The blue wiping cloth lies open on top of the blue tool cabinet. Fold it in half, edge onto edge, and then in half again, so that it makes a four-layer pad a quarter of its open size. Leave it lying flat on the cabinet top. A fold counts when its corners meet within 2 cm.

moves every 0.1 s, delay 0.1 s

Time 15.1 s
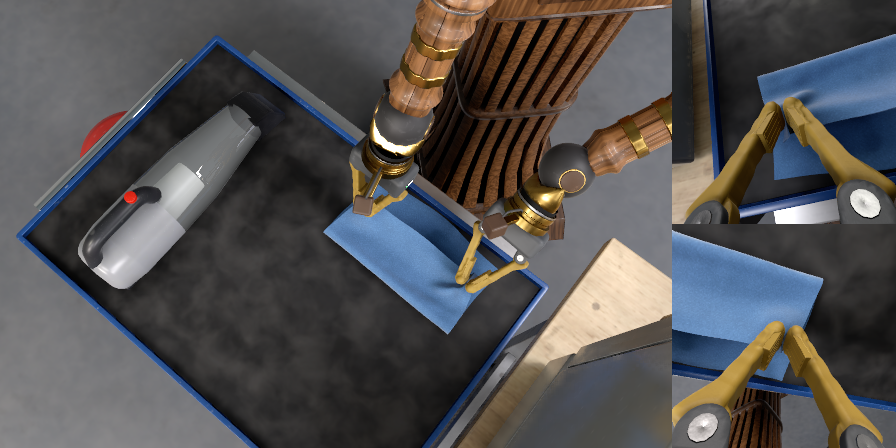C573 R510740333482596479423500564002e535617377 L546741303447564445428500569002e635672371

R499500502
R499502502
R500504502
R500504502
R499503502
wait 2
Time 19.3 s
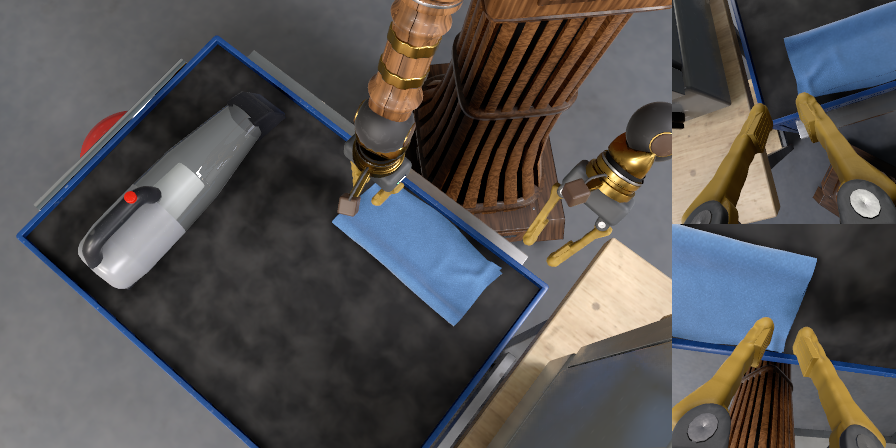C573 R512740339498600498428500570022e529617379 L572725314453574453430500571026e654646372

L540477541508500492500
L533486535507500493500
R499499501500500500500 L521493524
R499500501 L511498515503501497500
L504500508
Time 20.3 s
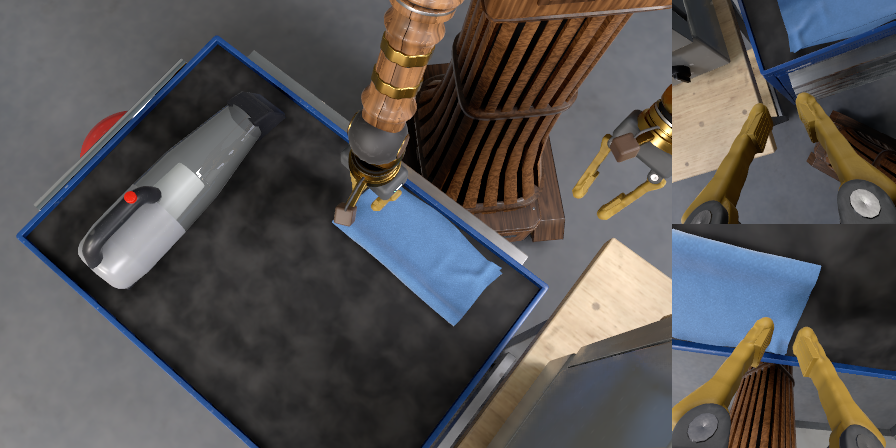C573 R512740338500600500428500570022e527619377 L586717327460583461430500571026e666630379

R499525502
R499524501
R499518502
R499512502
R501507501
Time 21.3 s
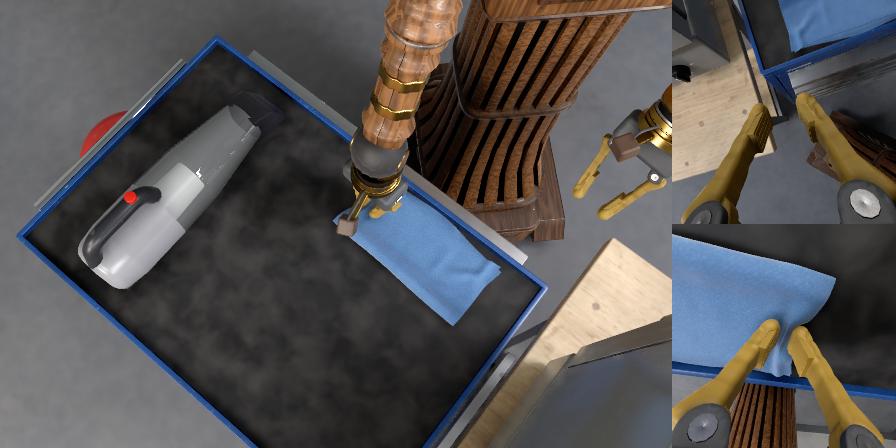C573 R513749337500600500428500570008e526625372 L586717327460583461430500571026e666630379

hold
R501504500
hold
R501502501
R501496500
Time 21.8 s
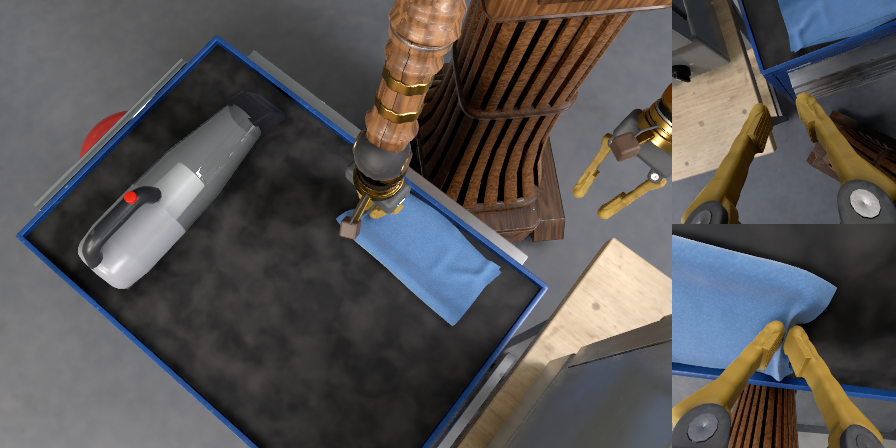C573 R514749336500600500428500570003e527626372 L586717327460583460430500571026e666630379

R503487499
R507475494
R513465489
R521462482
R528465476
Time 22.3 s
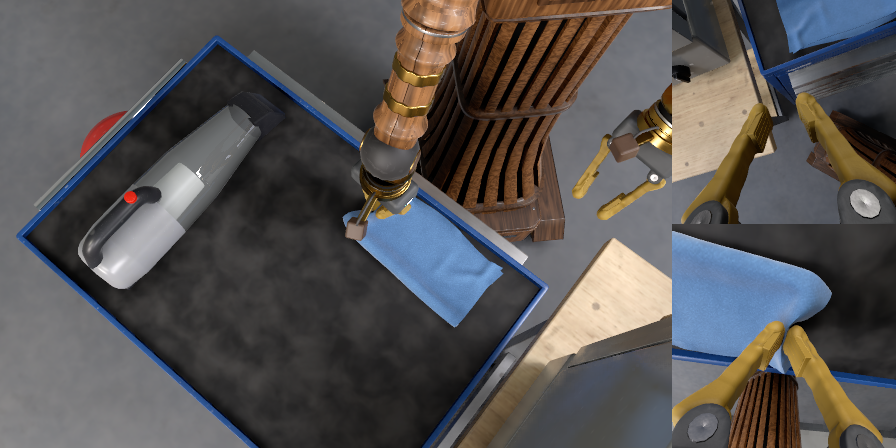C573 R516742333500600500428500570003e530622374 L586717327460583461430500571026e666630379

R533472471
R536480469500499500500
R537489467
R538499467
R537510467
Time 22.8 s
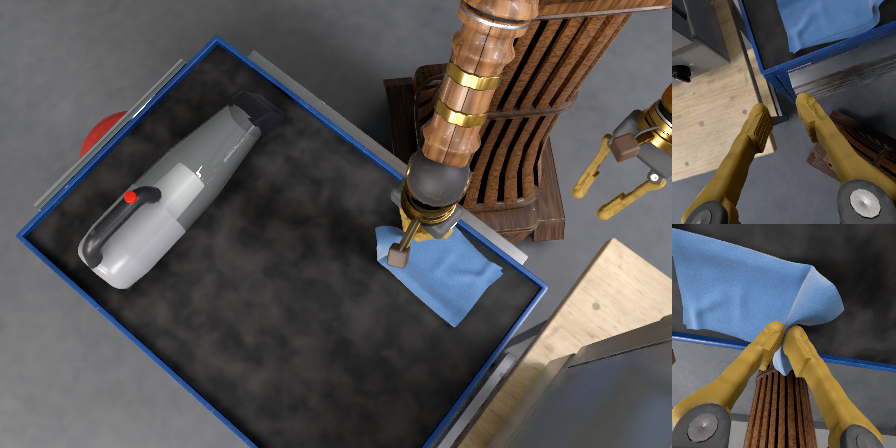C573 R530733321500600500428500569002e542620375 L586717327460583460430500571026e666630379

R536518468
R533527471
R528531476
R519525485
R510515493
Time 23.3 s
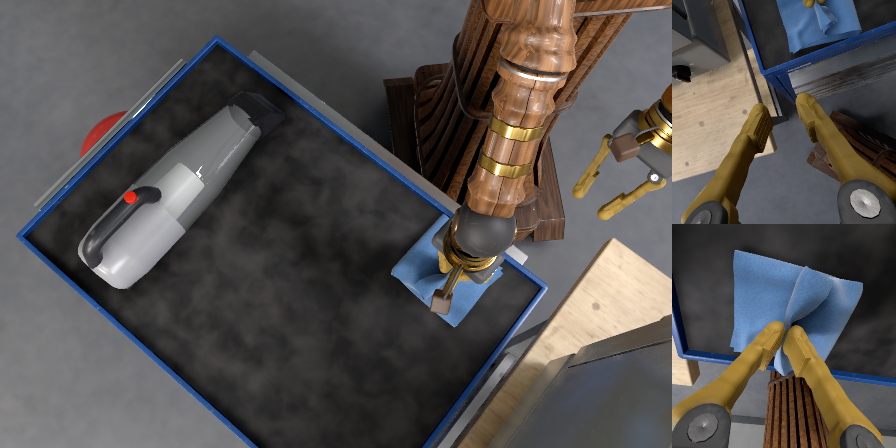C573 R543742308500600501428499569002e551632368 L586717326460583460430500571026e666630379

hold
hold
hold
hold
hold
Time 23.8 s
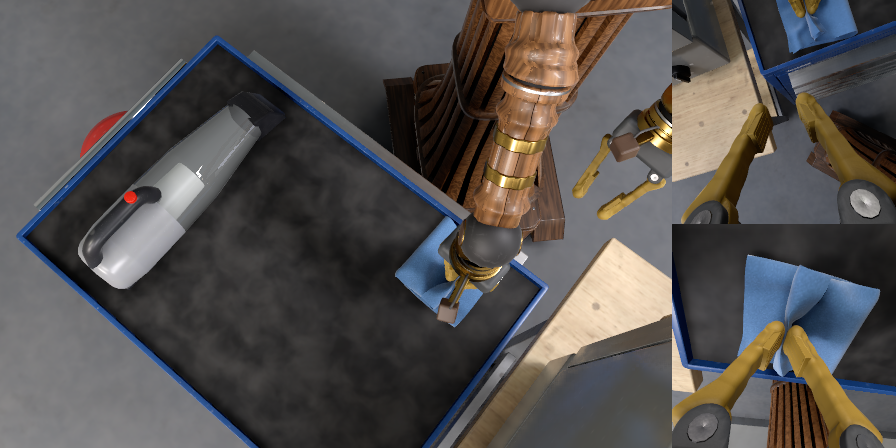C573 R544745307500600500428500569002e552636366 L586717327460583461430500571026e666630379

hold
hold
hold
hold
hold
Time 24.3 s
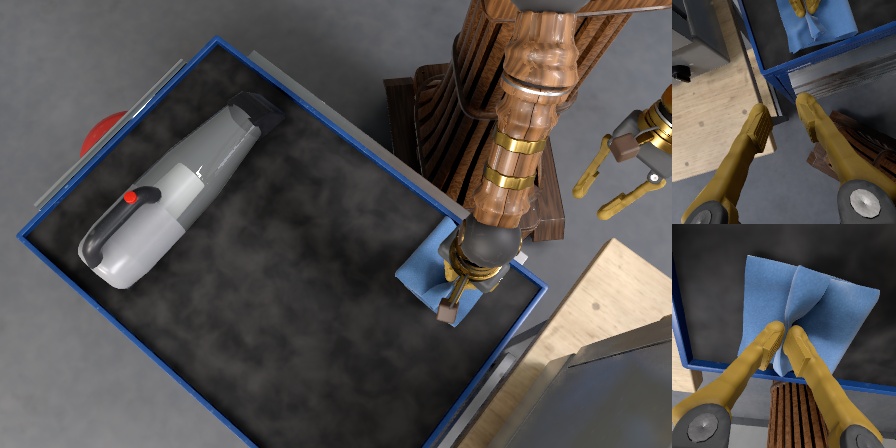C573 R544745307500600500428500569002e552636366 L586717327460583461430500571026e666630379

hold
hold
hold
hold
hold
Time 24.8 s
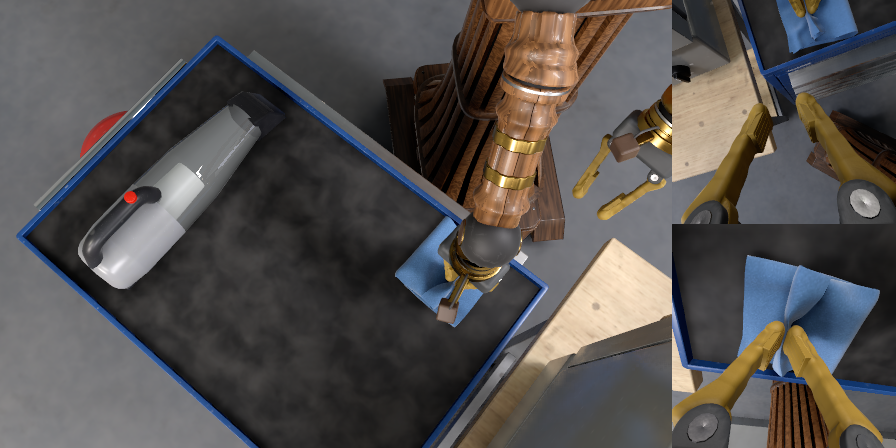C573 R544744307500600500428500569002e552636366 L586717327460583461430500571026e666630379

hold
hold
hold
hold
hold
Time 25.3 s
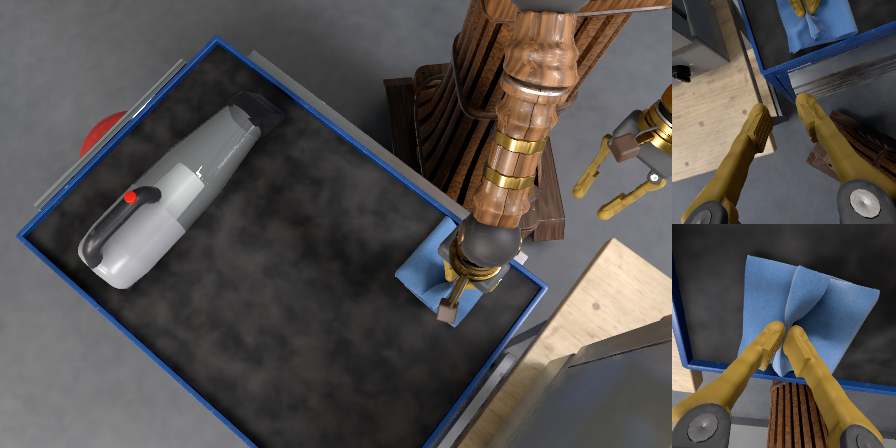C573 R544744307500600500428500569002e552636366 L586717327460583461430500571026e666630379

hold
hold
hold
hold
hold
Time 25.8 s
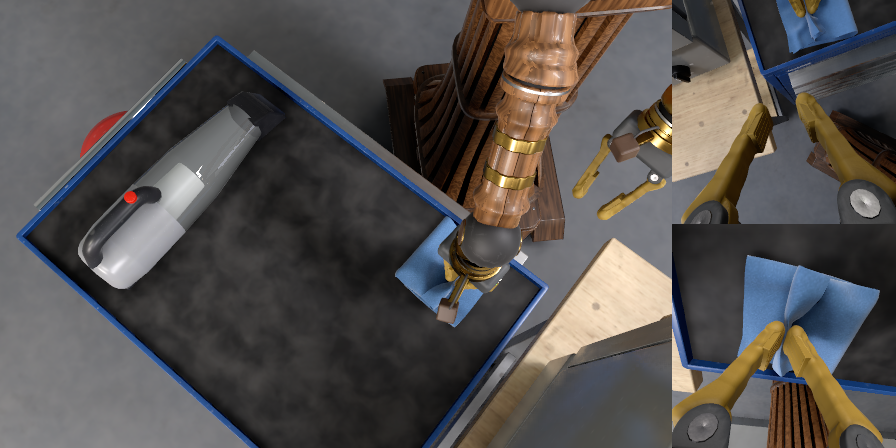C573 R544744307500600500428500569002e552636366 L586717327460583461430500571026e666630379

hold
hold
hold
hold
hold
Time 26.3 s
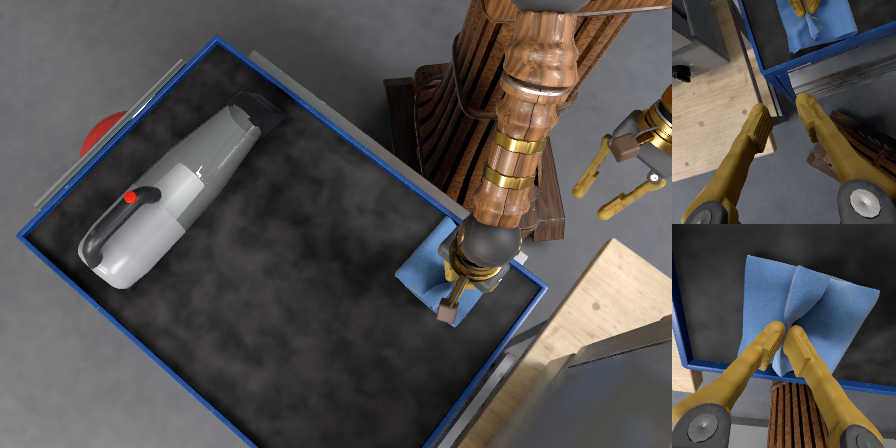C573 R544744307500600500428500569002e552636366 L586717327460583461430500571026e666630379

hold
hold
hold
hold
hold
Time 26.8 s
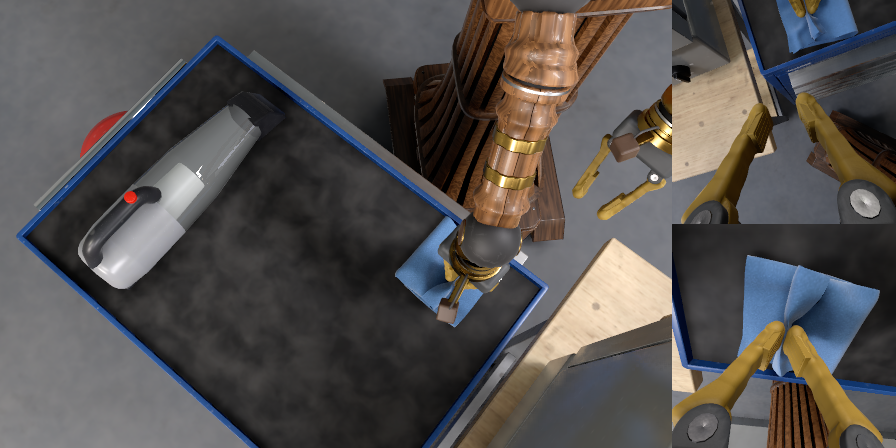C573 R544744307500600500428500569002e552636366 L586717327460583461430500571026e666630379

R504505501
R508510501499499500500
R509511500
R507508500499499500518
R507503498
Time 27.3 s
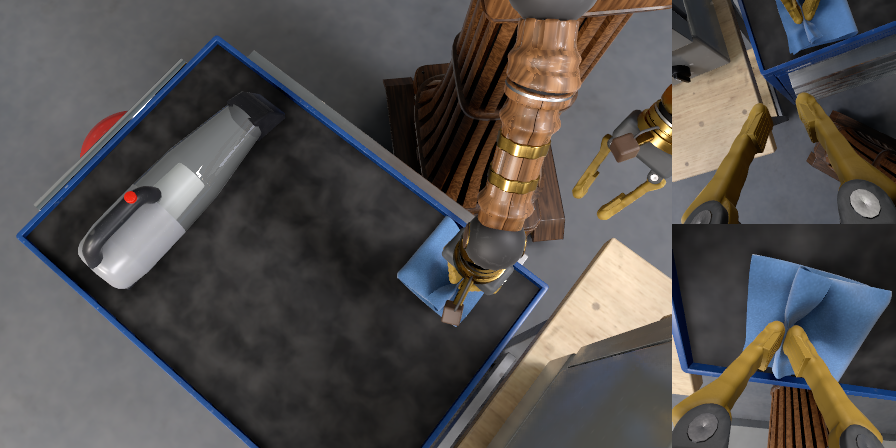C573 R547748306500600500427500568008e553638365 L586717326460583461430500571026e666630379

R507499496500500499514
R510498494
R511496492
R509490495
R503481499
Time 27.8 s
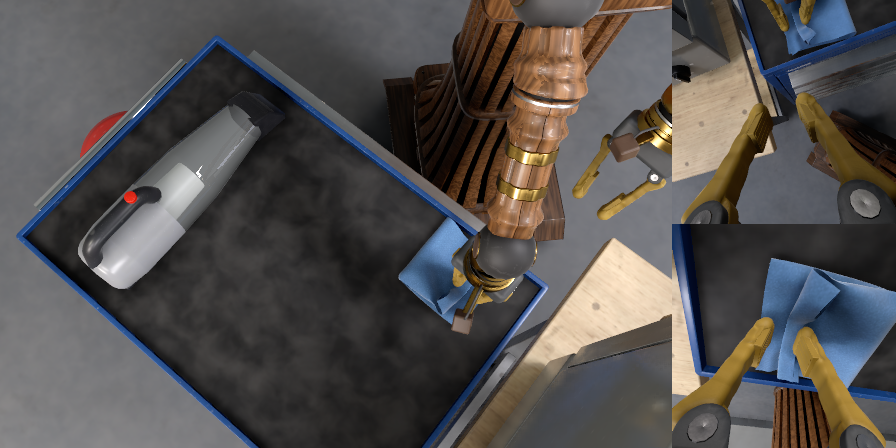C573 R550747303500600500427500568022e555640364 L586717326460583461430500571026e666630379

R492477510
R481479520500500500478
R473491527
R470505529
R477517523
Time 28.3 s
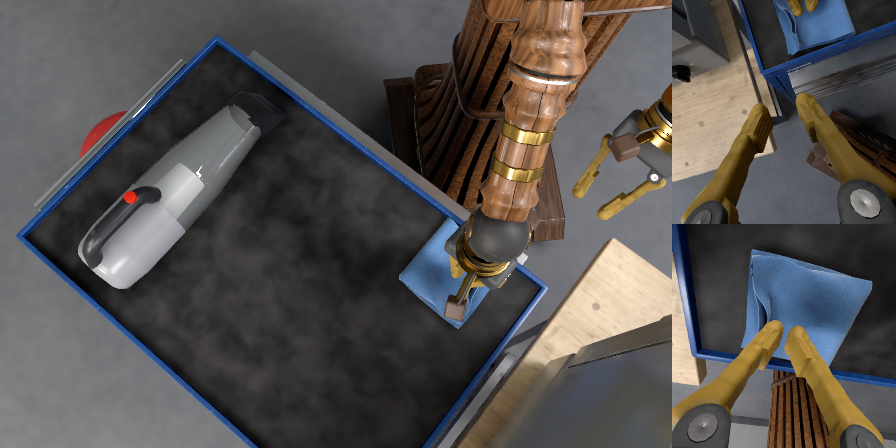C573 R545741308500600500427500568000e553633367 L586717327460583461430500571026e666630379

R486522515
R493520508
R498516504
R502509500
R506504496499500500518
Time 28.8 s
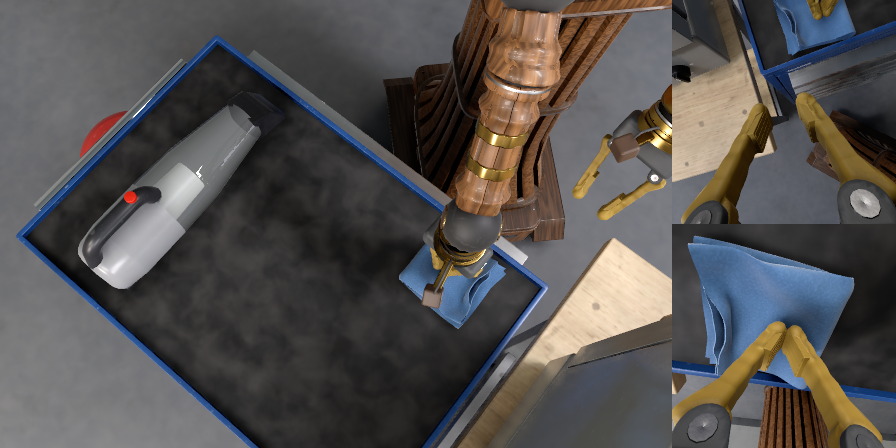C573 R540749312500600500427500568000e548634366 L586717326460583461430500571026e666630379

R509500494
R510499493500500500535
R510500493
R510501494501500500522
R511501493
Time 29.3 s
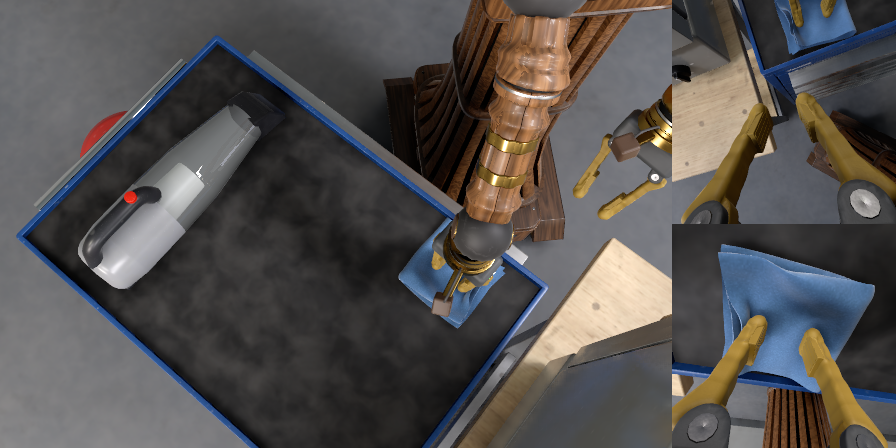C573 R544748309500600500427500568045e551637365 L586717327460583460430500571026e666630379

R510501494500500500527
R508501495
R505502498
hold
hold
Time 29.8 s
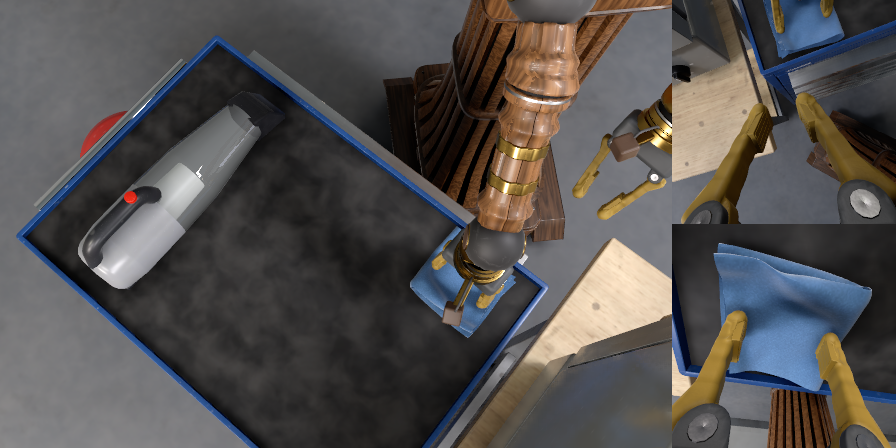C573 R547748306500600500427500568071e553638365 L586717327460583461430500571026e666630379

hold
R500500502
R500493502
R499482503500500500490
R496465507
R492453510
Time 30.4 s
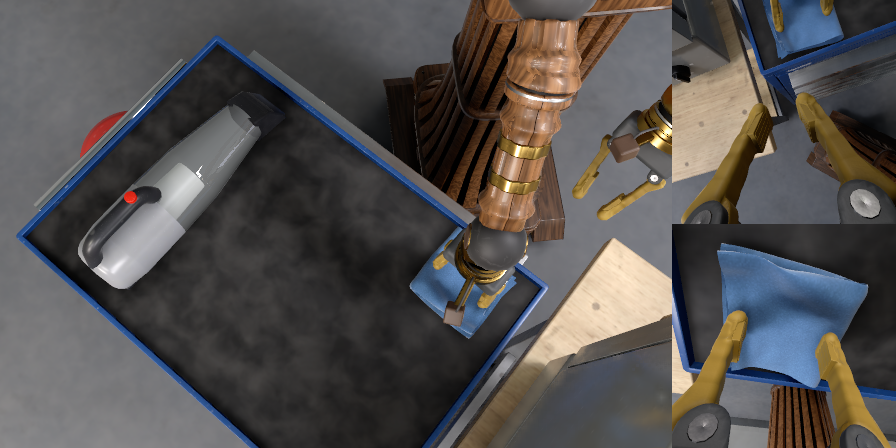C573 R547746306500600500427500568065e553637365 L586717326460583461430500571026e666630379

R492460510
R495475507
hold
hold
R500498503500500500503
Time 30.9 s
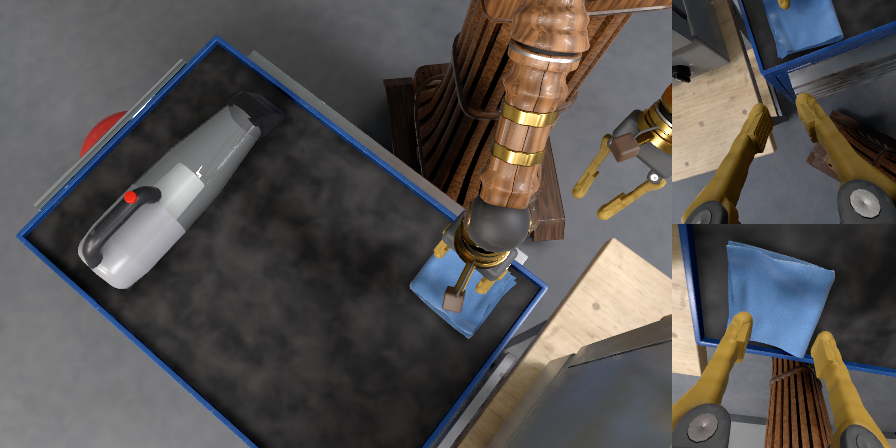C573 R545734308500600499427500568061e552628370 L586717326460583461430500571026e666630379

hold
hold
R500500502500500500496
hold
hold
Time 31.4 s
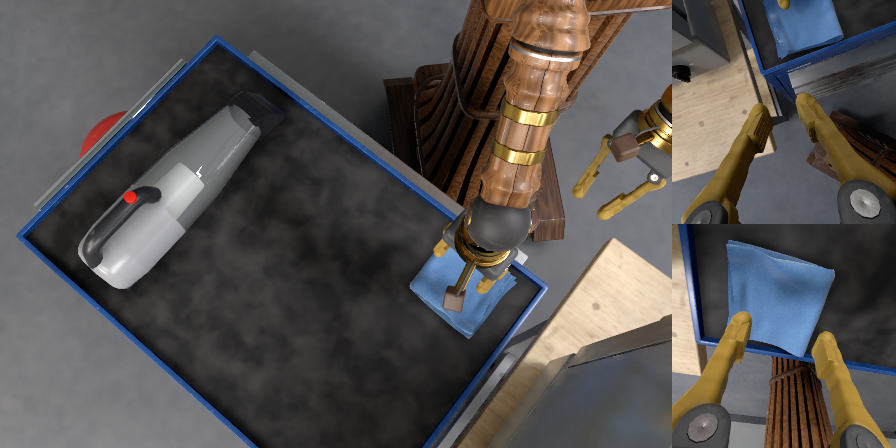C573 R545734309500600499427500568060e552628371 L586717326460583461430500571026e666630379

hold
R502483507
R506467513
R512456525
R518455537
R522462549
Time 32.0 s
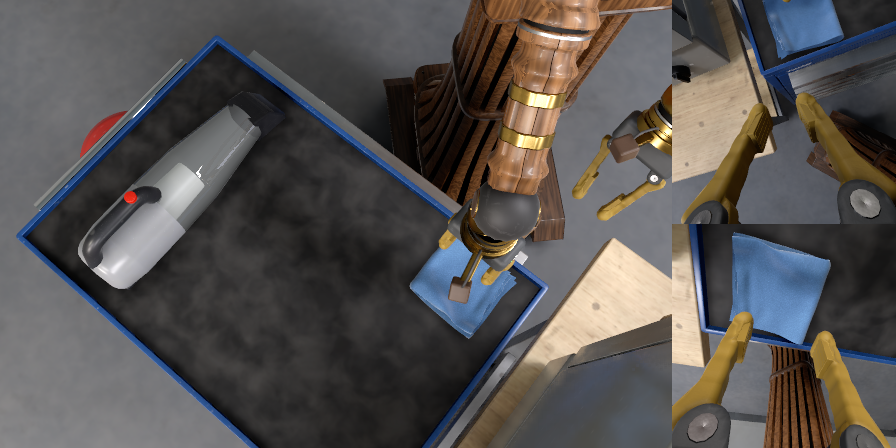C573 R547725313500600499427500568060e555619378 L586717326460583461430500571026e666630379

R524470555
R520481552
R515489544
R509495530
hold
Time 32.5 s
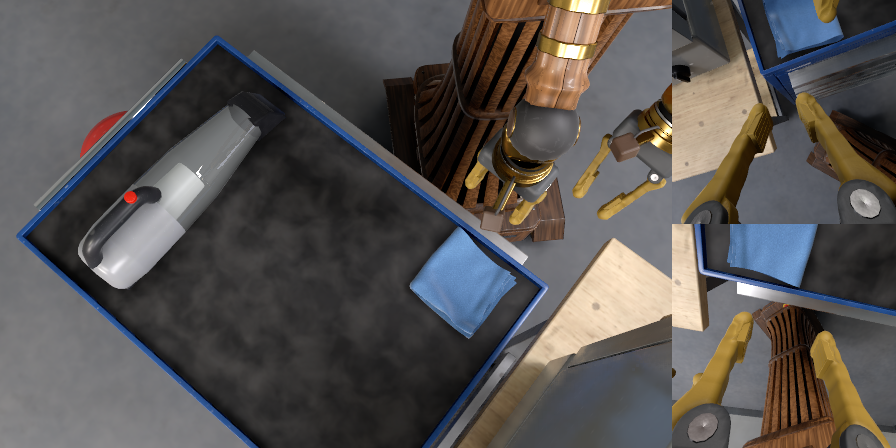C573 R554716330499600499427501568060e560608391 L586717327460583461430500571026e666630379

hold
hold
hold
hold
hold
hold
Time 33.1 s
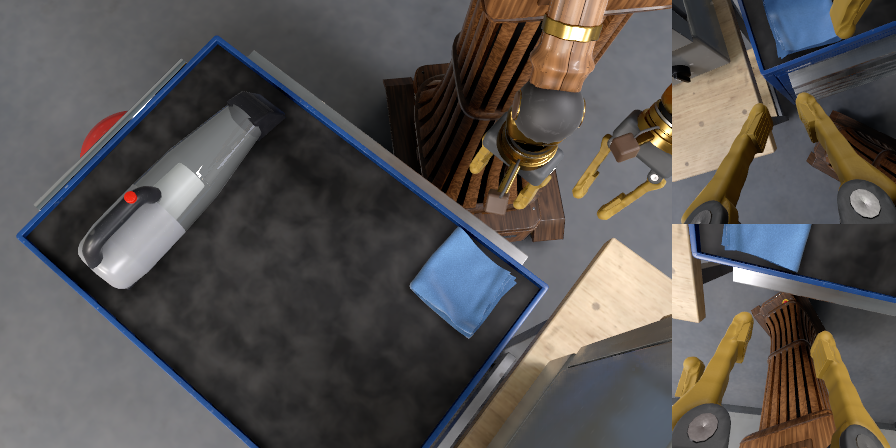C573 R555715334500600499427500568060e560607394 L586717327460583461430500571026e666630379

hold
R501499502
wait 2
R501505485500500500460
R502513469500500499460
R503527457500499499460
R503540455500499500460
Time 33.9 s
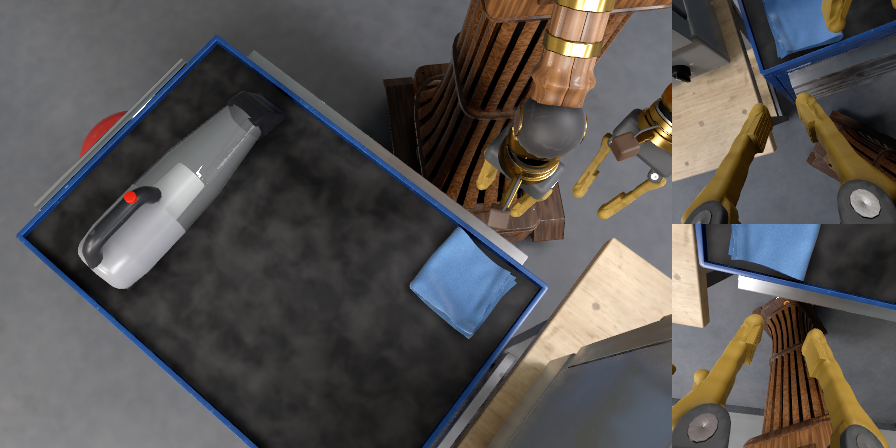C573 R556718328500600500427500568032e560609390 L586717327460583460430500571026e666630379

R502552460
R502558468
R501554479499499499500
R500547488
R500538495
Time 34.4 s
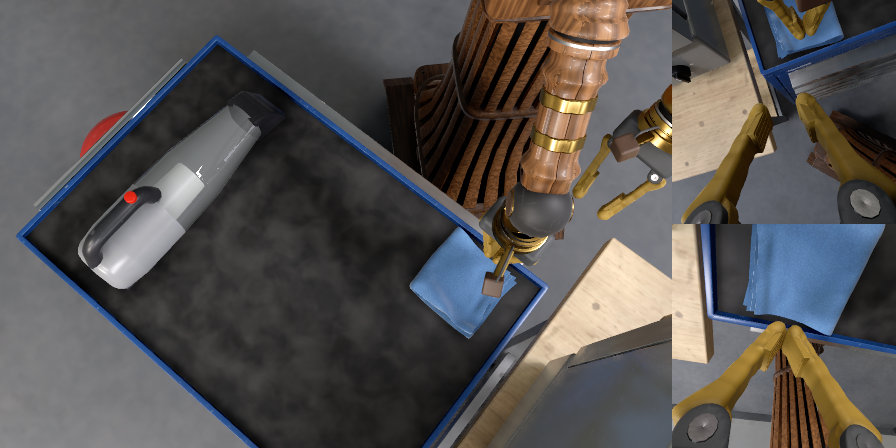C573 R557738313500600501426500567000e560627373 L586717326460583460430500571026e666630379

R500531499499500500500
R500524501
R500517501
R501510501
R503504500500500500510
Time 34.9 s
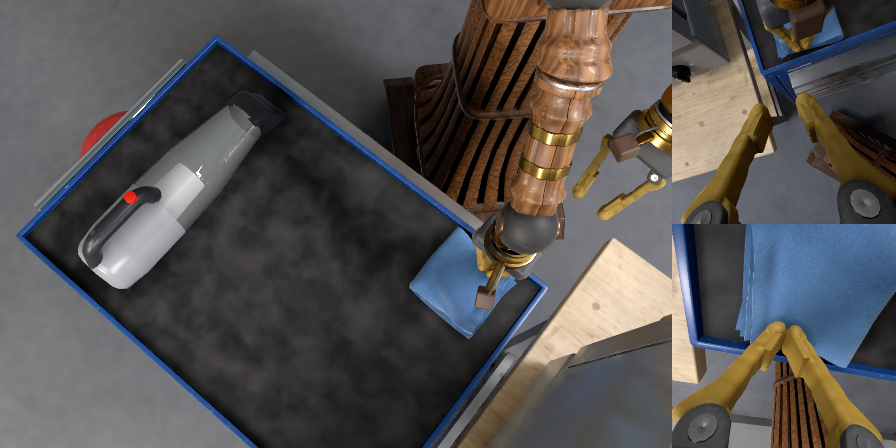C573 R557749312500600500425500567000e559636368 L586717326460583461430500571026e666630379

R505501499
R506501498500500500518
R505501498
R505502498500500500511
R505502498
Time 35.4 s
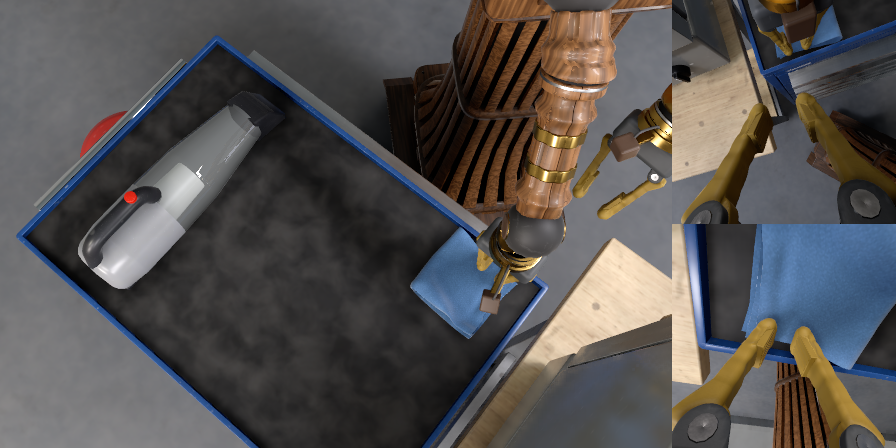C573 R559748310500600500425500567020e560637367 L586717327460583460430500571026e666630379

R506502498500500500511
hold
hold
R501502502
hold
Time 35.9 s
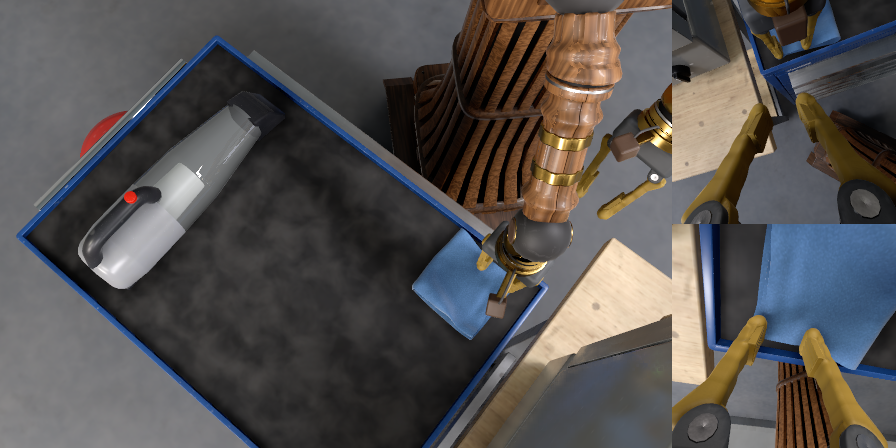C573 R560748309500600500425500567036e561638367 L586717327460583460430500571026e666630379

hold
R501500502
R500493502
R498485500500500499490
R488479489500500499490
R475478477500500499490
R461484467500500500474
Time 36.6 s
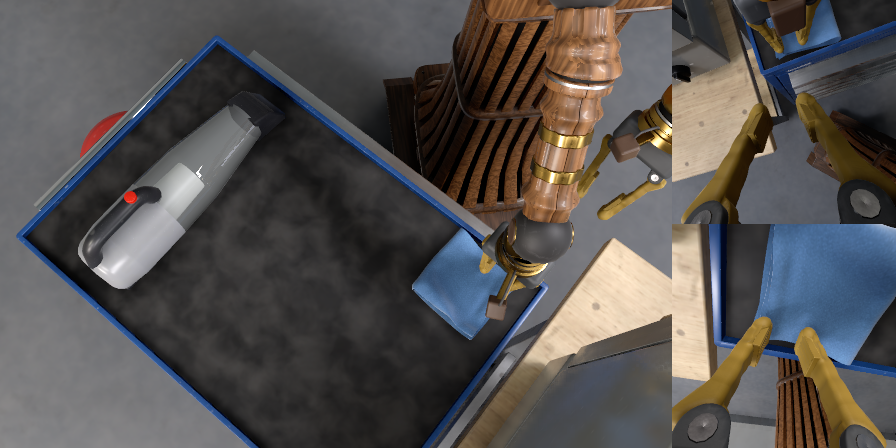C573 R559744307500600500425500567026e560636368 L586717327460583461430500571026e666630379

R455492464
R459501470
R470508479
R483514489
R492518496
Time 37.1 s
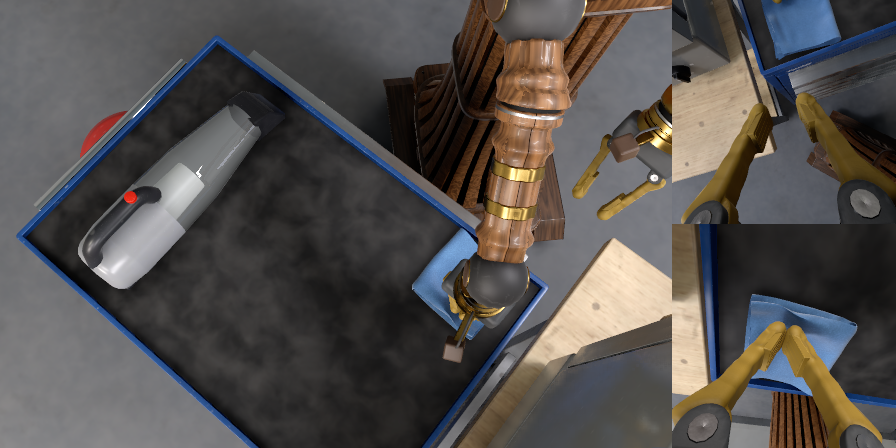C573 R544743294500600501425500567000e550644362 L586717327460583461430500571026e666630379

R497518501
R499516503
R502509502
R504504501500500499514
R505500499500500499510
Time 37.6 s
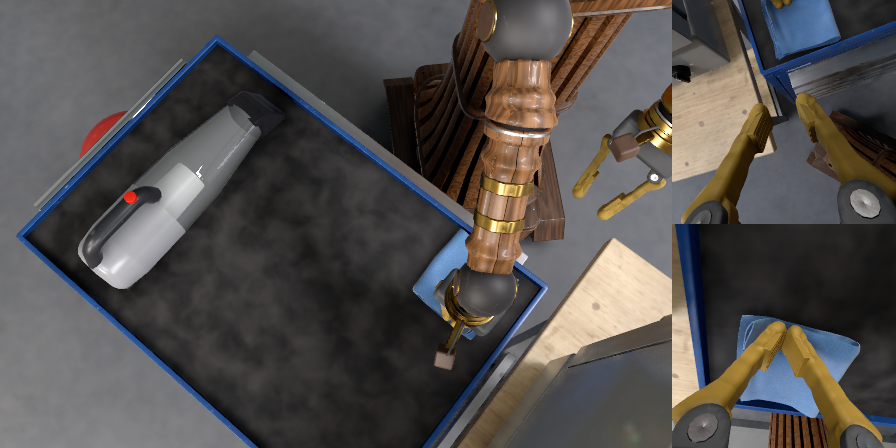C573 R543749293500600500425500567000e548650360 L586717327460583461430500571026e666630379

R505500499500500500515
R505501500
R506501501500500500517
R505502502
R505502502501501499511
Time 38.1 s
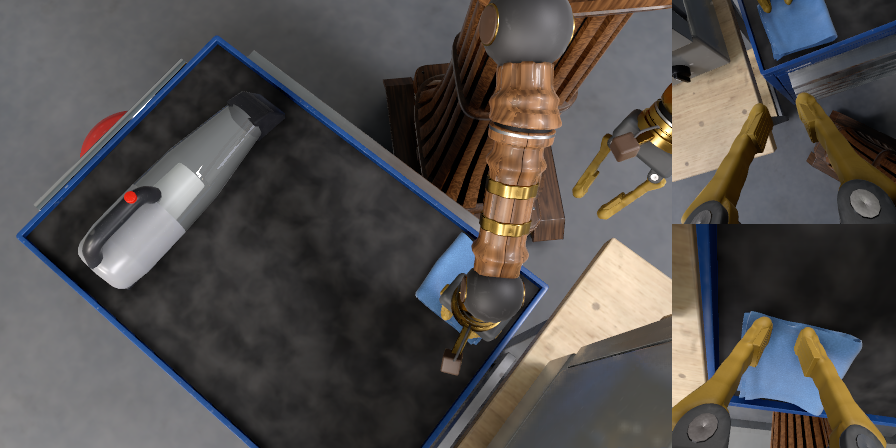C573 R545748291500600500425500566026e549651360 L586717327460583460430500571026e666630379

R504502503
hold
R501503506501500500500
hold
hold
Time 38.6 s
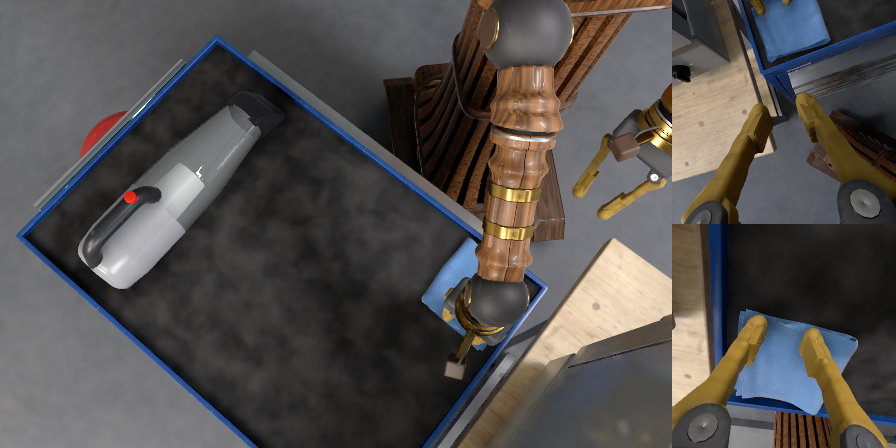C573 R546748290500600500425500567035e549653359 L586717327460583461430500571026e666630379

R500501508
R500494507
R500484507500500500524
R501470509
R502460515
R504454526
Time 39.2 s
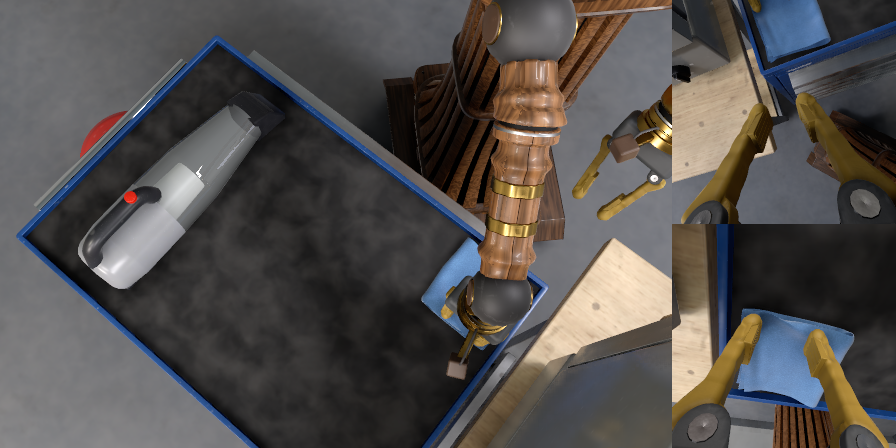C573 R547743290500600500425500566059e550646361 L586717326460583461430500571026e666630379

R506453535
R508455543
R509458547
R510463553
R511468556
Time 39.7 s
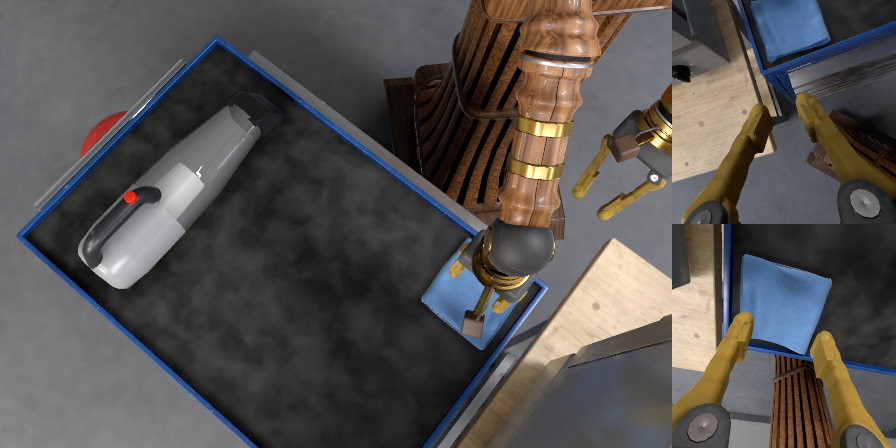C573 R549727302500600500425500566060e553628370 L586717327460583461430500571026e666630379

R513473558
R513477557
R510485543
R506491526
hold
